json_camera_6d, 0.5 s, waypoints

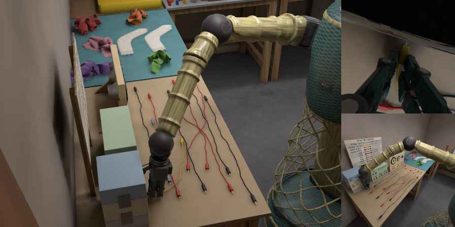R -56 290 1568, -10 82 57, -22 -58 79, 13. Base. Camera 1193, -3 -81 -59
{"arm": {"position": [-0.056, 0.290, 1.568], "rotation": [-0.971, 0.043, -0.235, -0.216, -0.576, 0.788], "gripper": 0.013}, "base": [0.000, 0.000, 0.000]}

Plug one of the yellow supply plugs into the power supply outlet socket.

{"arm": {"position": [-0.066, 0.287, 1.562], "rotation": [-0.964, -0.005, -0.267, -0.215, -0.576, 0.789], "gripper": 0.000}, "base": [0.000, 0.000, 0.000]}
